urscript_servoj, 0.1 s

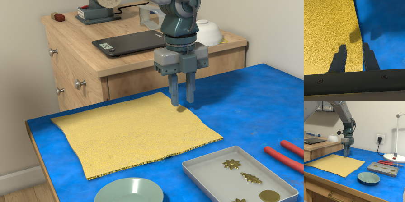R joints 15 39 19 85 -14 59 -80, 636 -19 38, -1 0 -100, 100 -4 -1, 28. Torso joints 349. Camera 239 -791 428, 35 84 -41, 91 -41 -7
servoj([0.2550, 0.6790, 0.3353, 1.4797, -0.2373, 1.0320, -1.3929])
rq_move(191)
set_torso([0.349])

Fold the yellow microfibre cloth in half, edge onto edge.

servoj([0.2526, 0.7105, 0.3413, 1.4501, -0.2515, 1.0335, -1.4285])
